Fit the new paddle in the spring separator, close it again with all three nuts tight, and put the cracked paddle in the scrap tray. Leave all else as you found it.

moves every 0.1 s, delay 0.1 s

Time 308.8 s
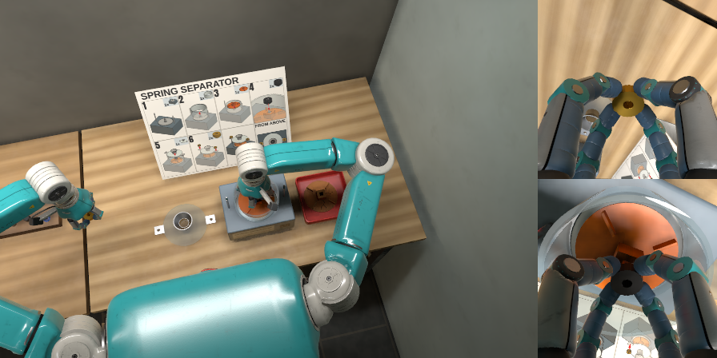C567 R488777357501600500402501519020t500483622i517500623m500516623r483500623e558735362 L381760338500600500401500517020t500516622i515500622m500483622r482500623e334697284

R500501499 Li480497488m501523487r521497488
R500501499t500513493i480499489m500481490r520499490 Li480497488m501523487r521497488
R499500499i480499489r520499490 Li480497488m501523487r521497488
R500499499t500515491i478499486m500478487r523499487 Li480497488m501523487r521497488
Rt500516491i477499486r523499486 Li480497488m501523487r521497488
Ri477499486r523499486 Li480497488m501523487r521497488
Ri478499487r523499487 Lt500484491i480497488m501523487r521497488
Ri478499487r523499487 Li480497488m501523487r521497488
Ri477499487r523499487 Li480497488m501523487r521497488
R499499499500502500500i477499487r523499487 Li480497488m501523487r521497488
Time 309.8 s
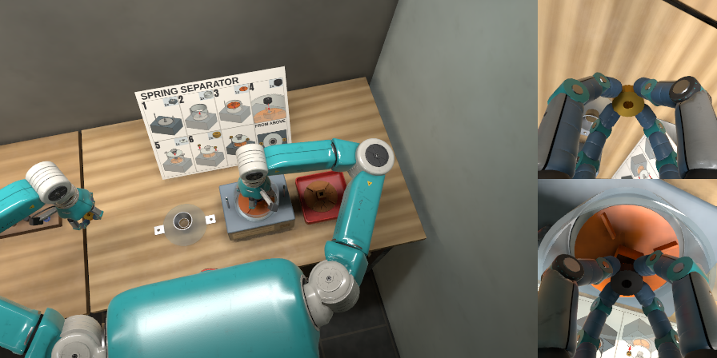C567 R488778357501600500402501519020t500483622i517500622m500516623r483500623e559735362 L381760338500600500401500517020t500516622i515500622m500483622r482500623e334697284

R499499499500509500500i477499487r523499487 Li480497488m501523487r521497488
R500499499500518500500i477499487r523499487 Li480497488m501523487r521497488
R500499499500528500500i477499487r523498487 Li480497488m501523487r521497488
R500499499500536500500i477498487r523498487 Li480497488m501523487r521497488
R500499499500544500500i477498487r523498487 Li480497488m501523487r521497488
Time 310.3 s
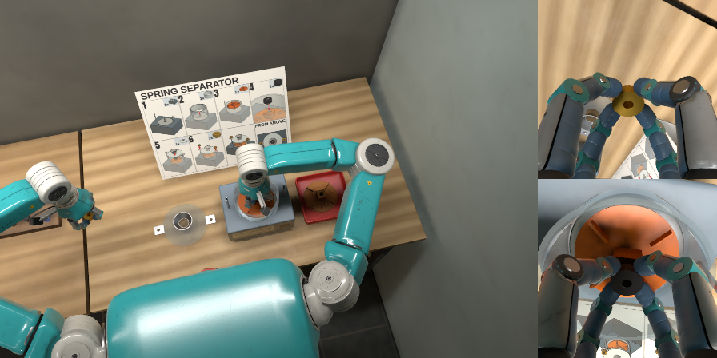C567 R488778357501600500417501556020t500483622i517500622m500516623r483500623e559735362 L381760338500600500401500517020t500516622i515500622m500483622r482500623e334697284

R500499499500549500500i477498487r523498487 Li480497488m501523487r521497488
R500499499500551500500i477498487m499478487r523498487 Li480497488m501523487r521497488
R500499499501551500500i477498487m499478487r523498487 Li480497488m501523487r521497488
R500499499501551500500i477498487m499478487r523498487 Li480497488m501523487r521497488
R500499499500551500500i477498487m499478487r523498487e501492499 Li480497488m501523487r521497488
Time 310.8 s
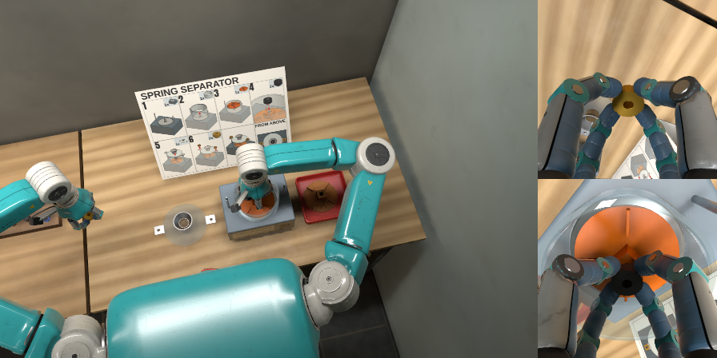C567 R488778357501600500486500599020t500483622i517500622m500516623r483500623e559733362 L381760338500600500401500517020t500516622i515500622m500483622r482500623e334697284

R500499499500551501500i477498487m499478487r523498487 Li480497488m501523487r521497488
R499499499500552500500i477498487m499478487r523498487 Li480497488m501523487r521497488
R499499499500551500500i477498487m499478487r523498487 Li480497488m501523487r521497488
R499499499500551500500t500515492i477498487m499478487r523498487 Li480497488m501523487r521497488
R499499499500552500500i478498487m499478487r523498487 Li480497488m501523487r521497488
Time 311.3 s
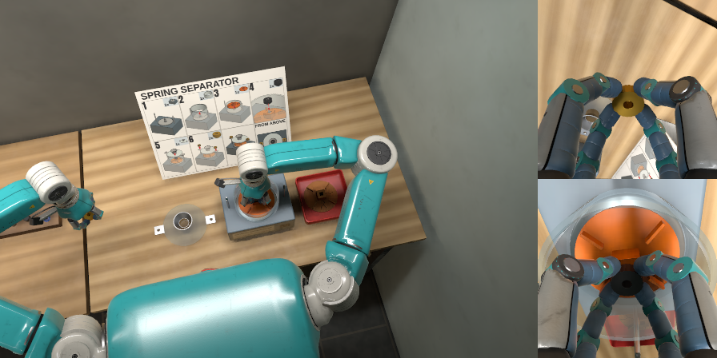C567 R488778357500600499579500562020t500483622i517500622m500517623r483500623e559730361 L381760338500600500401500517020t500516622i515500622m500483622r482500623e334697284

R499499499500551500500i477498487m499478487r523498487 Li480497488m501523487r521497488
R499499499500552500500i477498487m499477487r523498487 Li480497488m501523487r521497488
R499499499501552500500i477498487m499477487r523498487 Li480497488m501523487r522497488
R499499500501552500500i477498487m499477487r523498487e500493499 Li480497488m501523487r522497488
R499500500500551501500i477498487m499477487r523498487 Li480497488m501523487r521497488
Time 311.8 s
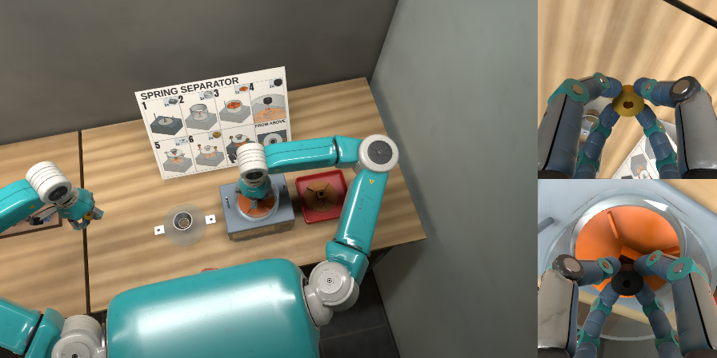C567 R488778357500600500596500471020t500483622i517500623m500517623r483500623e560727361 L381760338500600500401500517020t500516622i515500622m500483622r482500623e334697284

R499500500500551501500i477498487m499477487r523498487 Li480497488m501523487r521497488
R500499500500551500500i477498487m499477487r523498487 Li480497488m501523487r522497488
R499499500500552500500i477499487m499477487r523498487 Li480497488m501523487r522497488
R499500500501551500500i477499487m499477487r523499487 Li480497488m501523487r522497488
R500500499501551500500i477499486m499477487r523499487e499494499 Li480497488m501523487r522497488
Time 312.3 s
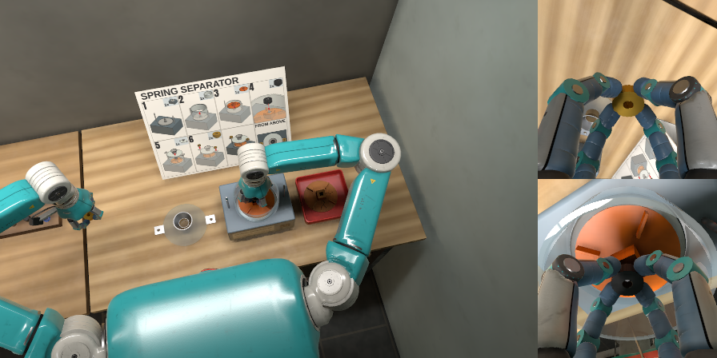C567 R488778357499600500541500409020t500483622i517500623m500517623r483500623e560726360 L381760338500600500401500517020t500516622i515500622m500483622r482500623e334697284

R500500499500551500500i477499486m499477487r523499487 Li480497488m501523487r522497488
R499500500500552500500i477499486m499477487r523499487 Li480497488m501523487r522497488
R499500500500552500500i477499486m499477487r523499487 Li480497488m501523487r522497488
R499500499500551500500i477499487m499477487r523499487e498492499 Li480497488m501523487r522497488
R499500500500548500500i477499486m499477487r523499487 Li480497488m501523487r522497488
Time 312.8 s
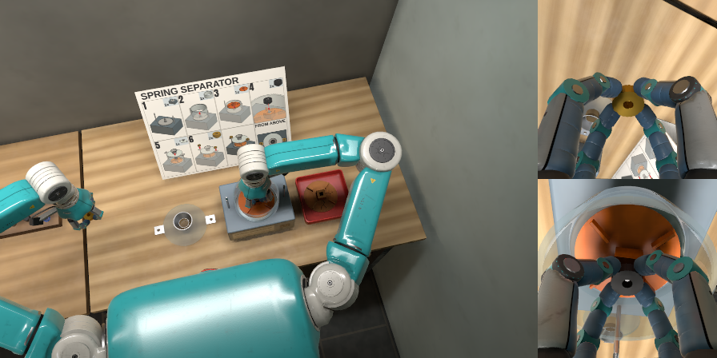C567 R488778357500600500441500419020t500483622i517500623m500517623r483500623e560722360 L381760338500600500401500517020t500516622i515500622m500483622r482500623e334697284

R499500500500540500500i477499486m499478487r523499487 Li480497488m501523487r522497488
R499500500500529500500i477499486m499478487r523499487 Li480497488m501523487r522497488
R499500500500515500500i477499486m499478487r523499487 Li480497488m501523487r522497488
Ri477499486m499478487r523499487 Li480497488m501523487r522497488
Ri477499486m499478487r523499487 Li480497488m501523487r522497488
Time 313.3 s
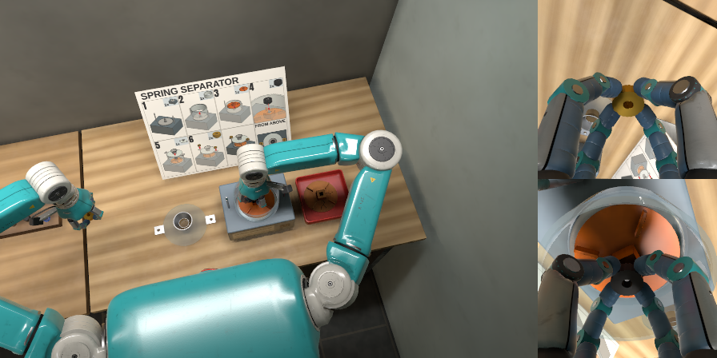C567 R488778357500600500412500452020t500483622i517500623m500516622r483500623e560720359 L381760338500600500401500517020t500516622i515500622m500483622r482500623e334697284

Ri477499486m499478487r523499487 Li480497488m501523487r522497488
Ri477499486m499478487r523499487 Li480497488m501523487r522497488
Ri477499486m499478487r523498487 Li480497488m501523487r522497488
Ri477498486m499478487r523498487 Li480497488m501523487r522497488
Ri477498486m499478487r523498487 Li480497488m501523487r522497488
R500499500500500500500i477498486m499478487r523498487 Li480497488m501523487r522497488
Ri477498486m499478487r523498487 Li480497488m501523487r522497488
Ri477498486m499478487r523498487 Li480497488m501523487r522497488
Ri477498486m499478487r523498487 Li480497488m501523487r522497488
R500499499500500500500i477498486m499478487r523498487 Li480497488m501523487r522497488
Ri477498486m499478487r523498487 Li480497488m501523487r522497488
Ri477498486m499478487r523498487 Li480497488m501523487r522497488
Ri477498486m499478487r523498487 Li480497488m501523487r522497488
Rt500513493i480499488m499481489r520499489 Li480497488m501523487r522497488
Rt500506497i491499496m500492496r509499496 Li480497488m501523487r522497488
Rt500499500i501500500m500501500r499500500 Li480496488m501523487r522497488
Rt500498500i502500500m500502500r498500500 Li480496488m501523487r522497488
Rt500497500i503500500m500503500r497500500 Li480496488m501523487r522497488
Rt500496500i503500500m500503500r497500500 Li480496488m501523487r522496488
Rt500497500i503500500m500503500r497500500 Li480496488m501523487r522496488
Ri503500500m500504500r496500500 Li480496488m501523487r522496488
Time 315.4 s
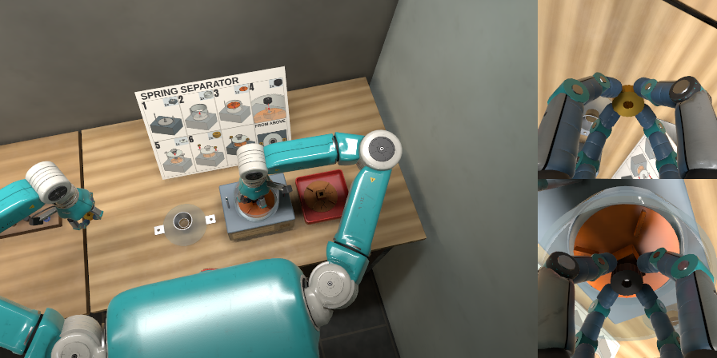C567 R488778357500600500412500453030t500478622i521500623m500521623r479500623e560720359 L381760338500600500401500517020t500516622i515500622m500483622r482500623e334697284

Ri503500500 Li480496488m501523487r522496488
Rt500499500 Li480496488m501523487r522496488
R500498500500499500500 Li480496488m501523486r522496487
R500499500501490500500t500499501 Li480496488m501523486r522496487
R501499499501478500500 Li480496488m501523487r522496488
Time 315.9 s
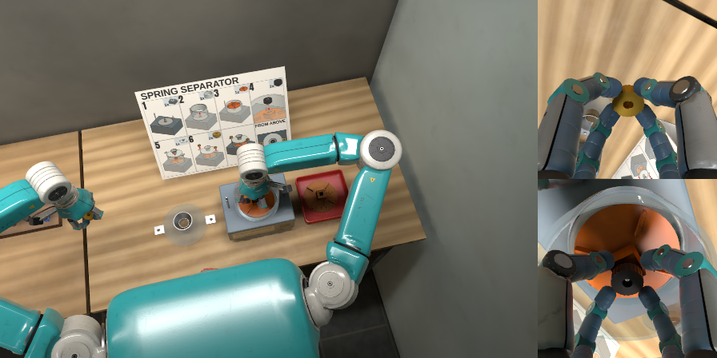C567 R488778357500600500415500448034t500476623i524500623m500524623r476500623e560720359 L381760338500600500401500517020t500516622i516500622m500483622r482500622e334697284

R501499499500464500500 Li480496488m501523487r522496488
R501499500500454500500 Li480496488m501523487r522496488
R500499499500448501500 Li480496488m501523487r522496488
R500499499500446500500 Li480496488m502523487r522496488
R500499499500447500500 Li480496488m502523487r522496488
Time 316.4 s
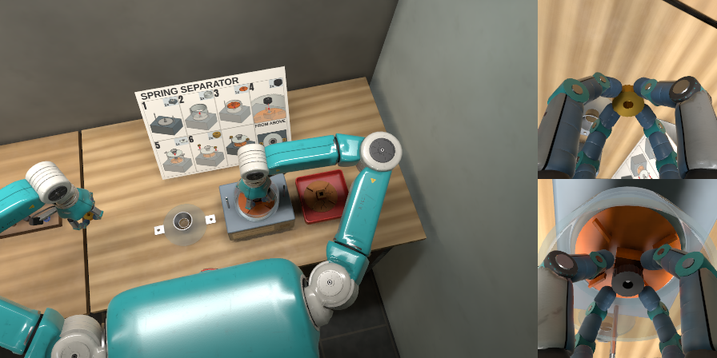C567 R488778357500600500482500402034t500476623i524500623m500524623r476500623e560724360 L381760338500600500401500517020t500516622i516500622m500483622r482500623e334697284

R500499499500447500500e500504501 Li480496488m502523487r522496488
R500498499500447500500 Li480496488m502523487r522496488
R500498499500446500500 Li480496488m502523487r522496488
R500499499500446500500 Li480496488m502523487r522496488
R500499500500446501500 Li480496488m502523487r522496488
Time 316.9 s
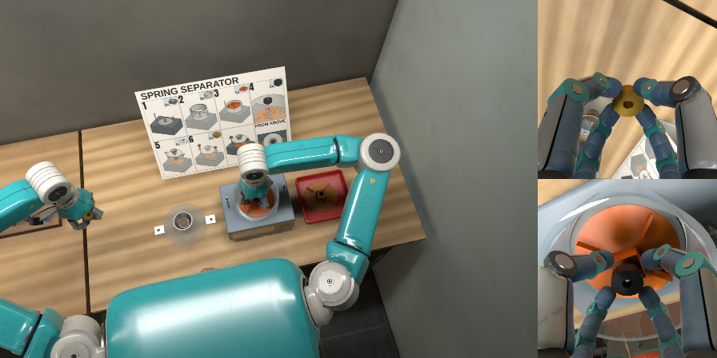C567 R488778357500600500572500431034t500476623i524500623m500524623r476500623e560726361 L381760338500600500401500517020t500516622i516500622m500483622r482500623e334696284

R500499499500447500500 Li480496488m502523487r521496488
R500499499500447500500e498503501 Li480496488m502523487r521496488
R500498499500446500500 Li480496488m502523487r522496488
R500498499500446500500 Li480496488m502523487r522496488
R500499499500447500500 Li480496488m502523487r522496488
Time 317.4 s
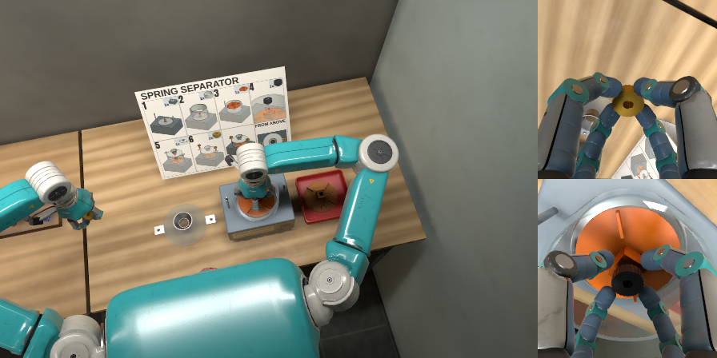C567 R487778357500600499597500523034t500476623i524500623m500524623r476500623e560729361 L381760338500600500401500517020t500516622i516500622m500483622r482500623e334696284

R500499499500447501500 Li480496488m502523487r521496488
R500498499500447501500 Li480496488m502523487r521496488
R501499499500446500500 Li480496488m502523487r521496488
R500499500500446500500 Li480496488m502523487r522496488
R500498500500446500500 Li480496488m502523487r522496488
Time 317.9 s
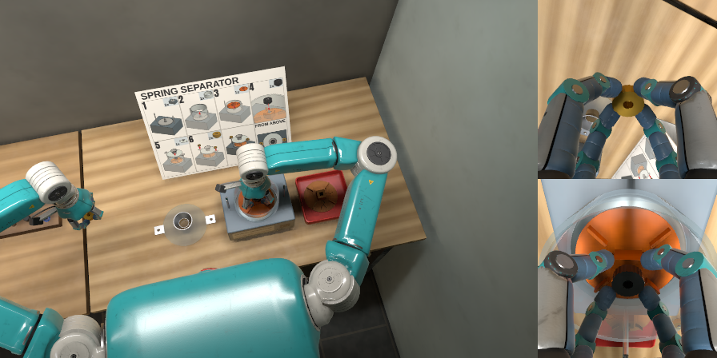C567 R488778357500600499534501594034t500476623i524500623m500524623r476500623e559732361 L381760338500600500401500517020t500516622i516500622m500483622r482500623e334696284

R500498499500447500500e498502501 Li480496488m502523487r521496488
R500499499500446500500 Li480496488m502523487r521496488
R500499499500446500500 Li480496488m502523487r521496488
R500497499500447500500 Li480496488m502523487r521496488
R501499499500447500500e499503500 Li480496488m502523487r521496488
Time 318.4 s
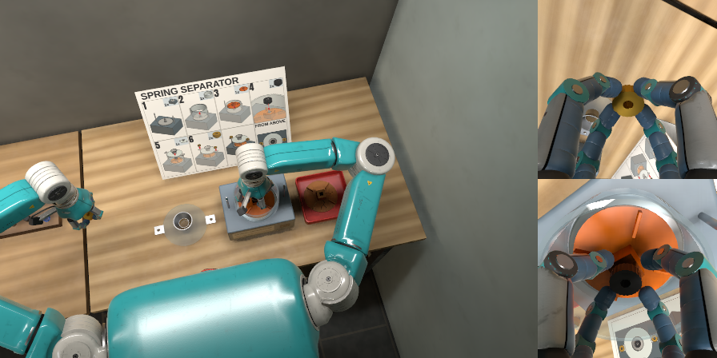C567 R488778357501600500440501580034t500476623i524500623m500524623r476500623e559734362 L381760338500600500401500517020t500516622i516500622m500483622r482500623e334698283

R500499500500447500500 Li480496488m502523487r521496488
R500499499500455500500 Li480496488m502523487r521496488
R500499499500466500500 Li480496488m502523487r521496488
R500499500500480500500 Li480496488m502523487r521496488
R500499499500492500500 Li480496488m502523487r521496488
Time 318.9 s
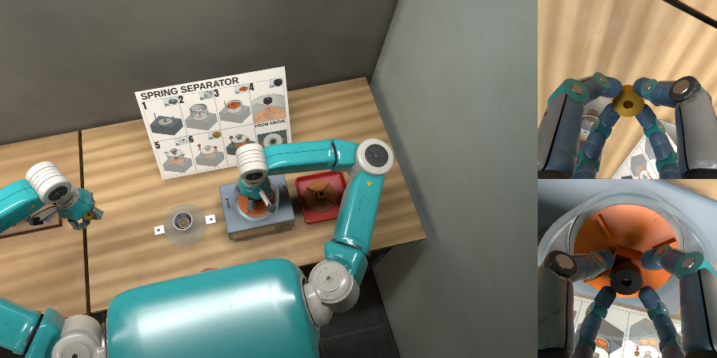C567 R488778357501600500402501521034t500476623i524500623m500524623r476500623e558736362 L381760338500600500401500517020t500516622i516500622m500483622r482500623e334697284

Li480496488m502523487r521496488
Li480496488m502523487r521496488
Rt500503500i498500500m500498500r503500500 Li480496488m502523487r521496488
Rt500506500i496500500m500496500r505500500 Li480496488m502523487r521496488
Ri496500500r505500500 Li480496488m502523487r521496488
Rt500506500i496500500m500496500r505500500 Li480496488m502523487r521496488
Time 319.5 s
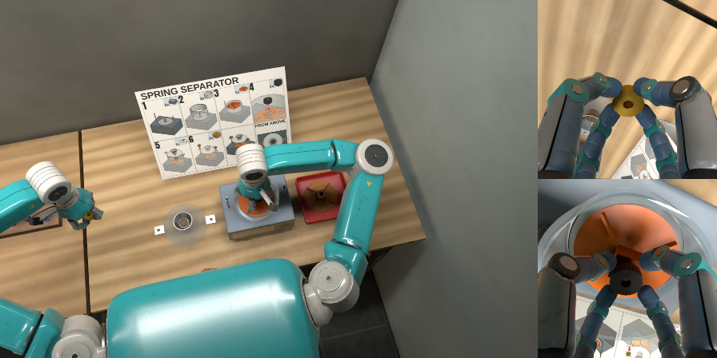C567 R488778357501600500402501519028t500480624i521500623m500521623r479500623e558736362 L381760338500600500401500517020t500516622i516500622m500483622r482500623e334697283

Rt500500499i495500500m500496500r505500500 Li480496488m502523487r521496488
Rt500500499m500496500r501500500 Li480496488m502523487r521496488
Ri498500500m500496500 Li480496488m502523487r521496488
Rt500509497i493500497m500493497r509500496 Li480496488m502523487r521496488
Rt500515494i485500492m500486493r518500491 Li480496488m502523487r521496488
Ri483500491m500485491r519500490 Li480496488m502523487r521496488
Rt500514494 Li480496488m502523487r521496488
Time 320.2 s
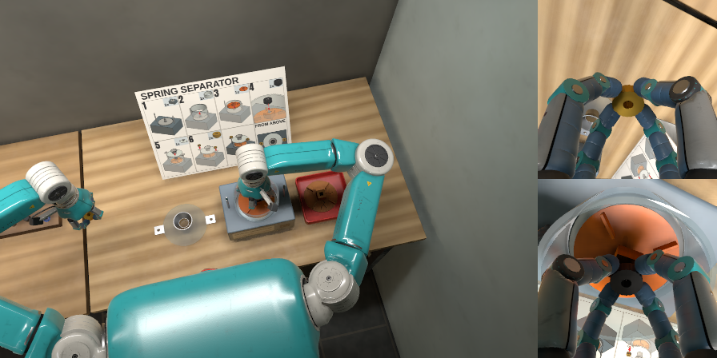C567 R488778357501600500402501519022t500482623i517500622m500517622r482500623e558736362 L381760338500600500401500517020t500516622i516500622m500483622r482500623e334697283

Li479496488m502523487r521496488
Rm500486493 Li479496488m502523487r521496488
Ri485499492r517499491 Li479496488m502523487r521496488
Li480496488m502523487r521496488
Li479496488m502523487r521496488
R500498500500506500500 Li479496488m502523487r521496488
R500498500500514500500 Li479496488m502523487r521496488
R501498499501524501500 Li479496488m502523487r521496488
R501498499501533501500 Li479496488m502523487r521496488
R500498499500541500500e502493499 Li479496488m502523487r521496488
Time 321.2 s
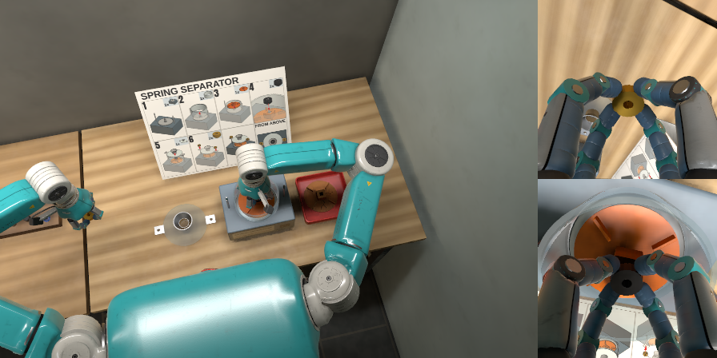C567 R488778357500600500408500539021t500482623i517500622m500517622r483500623e559736362 L381760338500600500401500517020t500516622i516500622m500483622r482500623e334697283

R500498499500547500500i484499492m500485492r517499492 Li479496488m502523487r521496488
R500499499500551500500 Li479496488m502523487r521496488
R500499499500551500500 Li479496488m502523487r521496488
R499499500500551500500i485499492r517499491 Li479496488m502523487r521496488
R499499499500551500500 Li479496488m502523487r521496488
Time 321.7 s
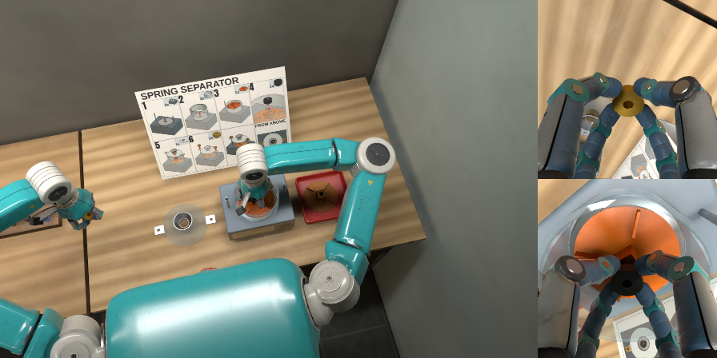C567 R488778357501600500478500598021t500483623i517500622m500517622r482500623e559733362 L381761338500600500401500517020t500516622i516500622m500483622r482500623e334696284

R500499499500551500500t500513493i484499491m500484491r519499490 Li479496488m502523487r521496488
R500499499500551500500t500515492i482499490m500481490r521499489e503493499 Li479496488m502523487r521496488
R500499499501552500500i482499490m499482490r520499489 Li479496488m502523487r521496488
R500498499501552500500t500512494i485499492m499485492r517499491 Li479496488m502523487r521496488
R500498499500551500500i485499492r517499491 Li479496488m502523487r521496488
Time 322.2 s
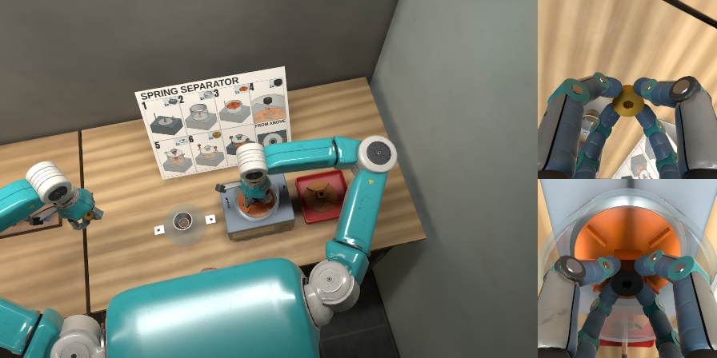C567 R488778357501600500567500574021t500483623i517500622m500517622r483500623e559730361 L381760338500600500401500517020t500516622i516500622m500483622r482500623e334696284

R500498499500551500500i485499492m499484492r517499491 Li479496488m502523487r521496488
R500498499500552500500 Li479496488m502523487r521496488
R500498499501551500500 Li479496488m502523487r521496488
R500498499501551500500e501493499 Li479496488m502523487r521496488e501500500
R500498499500552500500 Li479496488m502523487r521496488
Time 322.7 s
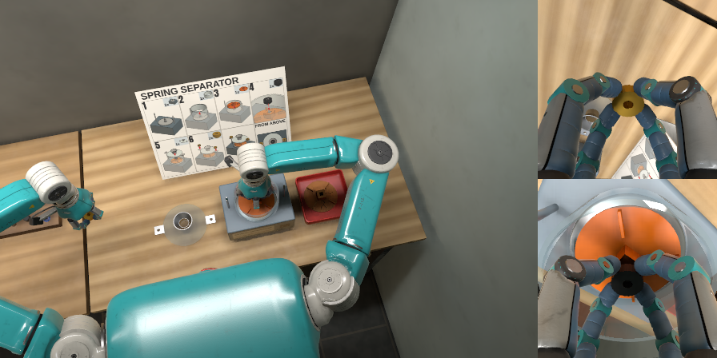C567 R488778357500600499600500498021t500483623i517500622m500517622r483500623e560729361 L381760338500600500401500517020t500516622i516500622m500483622r482500623e334696284

R500498499500552500500 Li479496488m502523487r521496488
R500498500500551500500 Li479496488m502523487r521496488
R500498500500552500500 Li479496488m502523487r521496488
R500499499500552500500 Li479496488m502523487r521496488
R500499499501551500500e498493499 Li479496488m502523487r521496488
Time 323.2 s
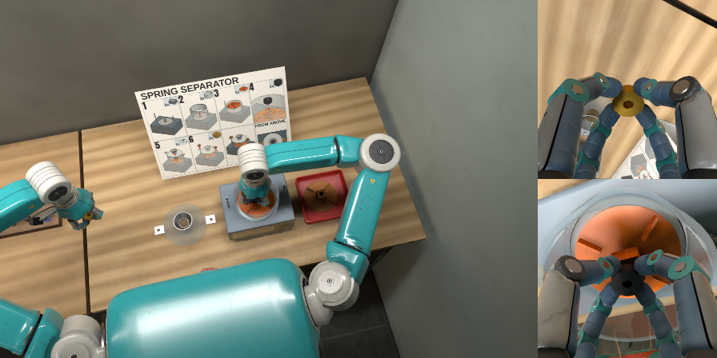C567 R488778357499600499547500412021t500483623i517500622m500517622r483500623e560726360 L381760338500600500401500517020t500516622i516500622m500483622r482500623e334696284

R500499499500551500500 Li479496488m502523487r521496488
R500499500500552500500 Li479496488m502523487r521496488
R500499500500552500500 Li479496487m502523486r521496487
R500499500500551500500t500513494i483499492m499483491r518499491e498493499 Li479496487m502523486r521496487
R500499500500551500500t500514492i481499489m499481489r520499489 Li479496488m502523487r521496488
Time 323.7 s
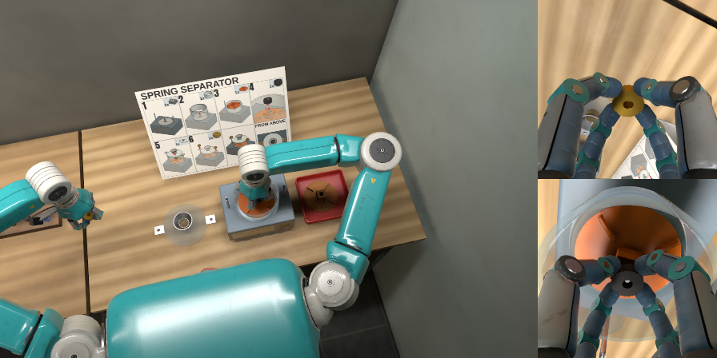C567 R488778357499600501456500410021t500483623i517500622m500517622r483500623e560722360 L381760338500600500401500517020t500516622i516500622m500483622r482500622e334696284

R500499500500544500500t500516491i479499488m499479487r522499487 Li479496487m502523486r521496488
R500498500500534500500t500517491i478499487m499478487r523499487 Li479496487m502523486r521496488
R500498500500520500500i478499487m499478487r523499487 Li479496487m502523486r521496488
R500498500500508500500i478499487m499478487r523499487 Li479496487m502523486r521496488
Li479496487m502523486r521496488
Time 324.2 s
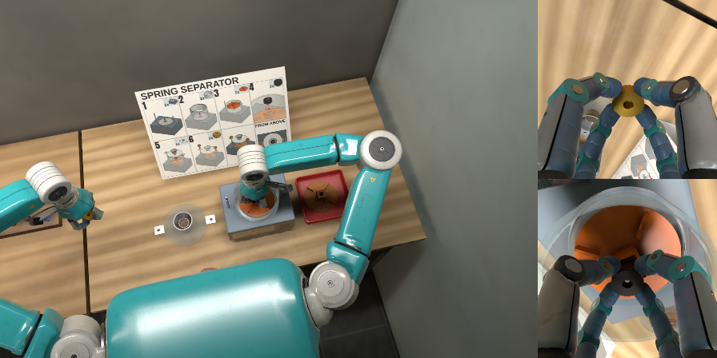C567 R488778357500600501412500452021t500483623i517500622m500517622r483500622e560721360 L381760338500600500401500517020t500516622i515500622m500483622r482500622e334696284

Li479496487m502523486r521496488
Rt500514493i481499490m499481490r520499490 Li479496487m502523486r521496488
Rt500506497i492500496m500492496r509500496 Li479496487m502523486r521496488
Rt500499500i501500500m500501500r499500500 Li479496487m502523486r521496488
Rt500498500i502500500m500502500r498500500 Li479496487m502523486r521496488
Rt500497500i502500500m500503500r497500500 Li479496487m503523486r521496488
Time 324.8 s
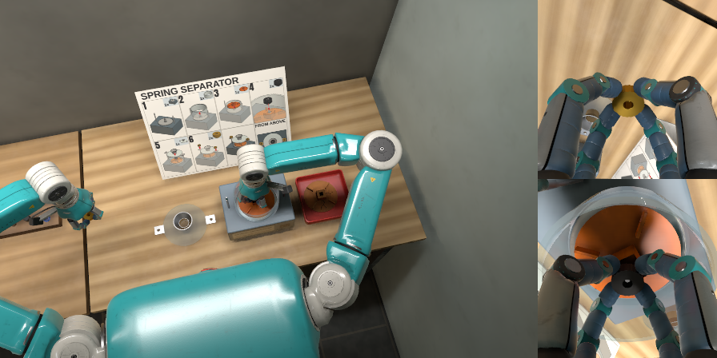C567 R488778357500600501412500452024t500481623i519500623m500519622r482500623e560721360 L381760338500600500401500517020t500516622i515500622m500483622r482500622e334696284

Rt500497500i503500500m500503500r496500500 Li479496487m503523486r521496488
Rt500497500m500503500 Li479496487m503523486r521496488
Rm500501500 Li479496487m503523486r521496488
Rt500498500m500501500r498500500 Li479496487m503523486r521496488
Ri501500500m500502500r498500500 Li479496487m503523486r521496488
